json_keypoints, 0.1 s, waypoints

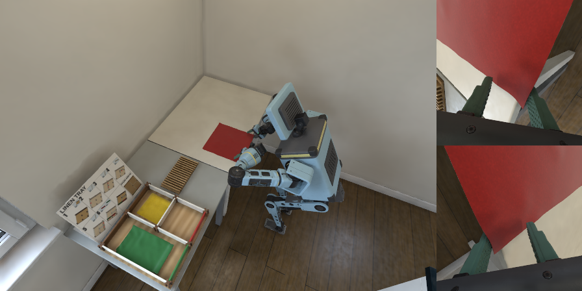R 469 -141 812, 62 -12 -78, 78 3 62, 51. L 459 141 813, 61 16 -78, -79 -3 -62, 50. Base. Camera 183 1139 2191, 26 -59 -77, -89 -45 4
{"right": {"points": [394.5, -126.4, 905.7, 440.9, -141.9, 790.6, 496.3, -140.0, 834.4]}, "left": {"points": [386.1, 122.1, 907.0, 431.3, 139.9, 791.9, 486.1, 141.8, 834.8]}, "base": [0.0, 0.0, 0.000]}

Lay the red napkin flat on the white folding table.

{"right": {"points": [390.4, -126.2, 915.1, 442.9, -141.4, 805.3, 483.5, -140.1, 836.5]}, "left": {"points": [380.2, 121.9, 914.0, 432.8, 140.1, 804.7, 473.1, 141.5, 836.3]}, "base": [-0.2, 0.0, 0.000]}
